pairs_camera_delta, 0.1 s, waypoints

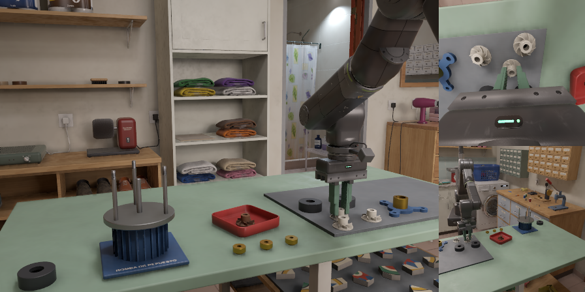R 284 148 871, 1 99 15, -94 6 -34, 20. Camera 318, -1 -99 -16

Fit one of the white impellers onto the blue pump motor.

position x=+0 y=-28 z=-4 rotation rx=+0.4 ry=+0.3 rz=+0.2 grip=-5
